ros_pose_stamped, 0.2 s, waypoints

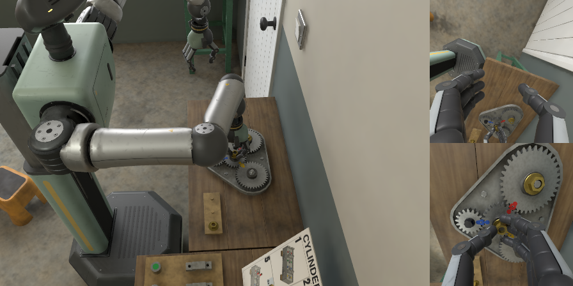R 512 3 63, 6 1 -100, 99 12 6, 15, tips 0 -16 144, 23 6 144, 0 17 147, -23 8 144. L 400 339 193, 0 0 -100, 95 31 0, 60, tips 0 40 145, 23 -38 147, 0 -38 147, -23 -38 147. Base. Camera 432 -778 1093, 1 62 -78, 100 -2 -1
right_pose: {position: {x: 0.5125, y: 0.0025, z: 0.0628}, orientation: {x: 0.662, y: 0.749, z: 0.021, w: 0.019}}
right_gripper: {position: 0.0154}
right_thumb: {thumb_x: 0.0000, thumb_y: -0.0158, thumb_z: 0.1444}
right_index: {index_x: 0.0230, index_y: 0.0058, index_z: 0.1442}
right_middle: {middle_x: 0.0000, middle_y: 0.0174, middle_z: 0.1474}
right_ring: {ring_x: -0.0230, ring_y: 0.0079, ring_z: 0.1442}
left_pose: {position: {x: 0.3999, y: 0.3386, z: 0.1928}, orientation: {x: -0.587, y: -0.810, z: 0.001, w: 0.001}}
left_gripper: {position: 0.0597}
left_thumb: {thumb_x: 0.0000, thumb_y: 0.0397, thumb_z: 0.1448}
left_index: {index_x: 0.0230, index_y: -0.0376, index_z: 0.1466}
left_middle: {middle_x: 0.0000, middle_y: -0.0377, middle_z: 0.1467}
left_ring: {ring_x: -0.0230, ring_y: -0.0380, ring_z: 0.1467}
base: {forward: 0.0000, left: 0.0000, turn_left: 0.000}

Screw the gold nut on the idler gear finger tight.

right_pose: {position: {x: 0.5136, y: 0.0045, z: 0.0621}, orientation: {x: 0.660, y: 0.750, z: 0.022, w: 0.019}}
right_gripper: {position: 0.0004}
right_thumb: {thumb_x: 0.0000, thumb_y: -0.0112, thumb_z: 0.1423}
right_middle: {middle_x: 0.0000, middle_y: 0.0115, middle_z: 0.1454}
right_ring: {ring_x: -0.0230, ring_y: 0.0082, ring_z: 0.1441}
left_pose: {position: {x: 0.4003, y: 0.3388, z: 0.1924}, orientation: {x: -0.587, y: -0.810, z: 0.001, w: 0.001}}
left_gripper: {position: 0.0588}
left_thumb: {thumb_x: 0.0000, thumb_y: 0.0396, thumb_z: 0.1450}
left_index: {index_x: 0.0230, index_y: -0.0375, index_z: 0.1462}
left_middle: {middle_x: 0.0000, middle_y: -0.0375, middle_z: 0.1467}
left_ring: {ring_x: -0.0230, ring_y: -0.0383, ring_z: 0.1468}
